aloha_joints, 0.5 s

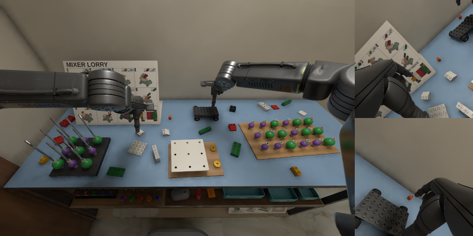R joints 107 32 -119 84 71 -53 70, 653 -169 120, 0 1 -100, 99 -12 0, 53, tips 12 -5 104, 12 84 105, 5 37 61, -9 34 53, -19 33 47. L joints 115 48 -105 131 67 -77 87, 457 127 187, 0 0 -100, -100 0 0, 61, tips 13 11 103, 13 -89 104, 5 -37 62, -8 -33 56, -18 -32 50. Torso joints 630. Base. Head 0 46. Camera 135 1 522, 70 0 -72, 0 -100 0
[2.006, 0.835, -1.841, 2.290, 1.175, -1.353, 1.518, 0.76, 0.013, 0.011, 0.103, 0.013, -0.089, 0.104, 0.005, -0.037, 0.062, -0.008, -0.033, 0.056, -0.018, -0.032, 0.050, 1.873, 0.559, -2.084, 1.465, 1.240, -0.932, 1.221, 0.65, 0.012, -0.005, 0.104, 0.012, 0.084, 0.105, 0.005, 0.037, 0.061, -0.009, 0.034, 0.053, -0.019, 0.033, 0.047, 0.630, 0.000, 0.000, 0.000, -0.001, 0.799]

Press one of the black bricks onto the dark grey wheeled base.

[2.006, 0.835, -1.841, 2.289, 1.174, -1.353, 1.518, 0.75, 0.013, 0.010, 0.103, 0.013, -0.089, 0.104, 0.005, -0.036, 0.063, -0.008, -0.033, 0.056, -0.018, -0.032, 0.050, 2.027, 0.918, -2.162, 1.749, 1.165, -1.065, 1.309, 0.66, 0.012, -0.005, 0.104, 0.012, 0.084, 0.105, 0.005, 0.037, 0.062, -0.009, 0.034, 0.055, -0.018, 0.033, 0.049, 0.630, 0.000, 0.000, 0.000, -0.002, 0.799]
